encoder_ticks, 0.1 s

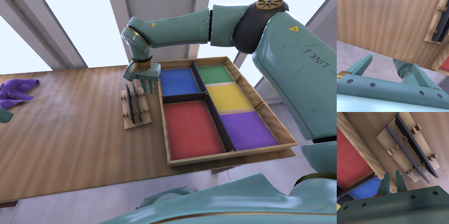R joints 115 9 -107 75 -103 93 -120, 568 -21 98, 0 0 -100, 41 91 0, 17. L joints 14 133 17 124 162 -93 64, 380 313 277, 0 0 -100, 0 -100 0, 110. Torso joints 210. Base. Head -14 55. Camera 194 -17 452, 55 -14 -82, -24 -97 0
3358,2150,830,2907,874,3111,679,17,2209,3563,2237,3463,3891,992,2772,110,210,0,0,2048,1888,2675

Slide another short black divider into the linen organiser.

3357,2109,827,2866,881,3110,581,17,2210,3563,2237,3463,3891,992,2772,110,210,0,0,2048,1889,2675
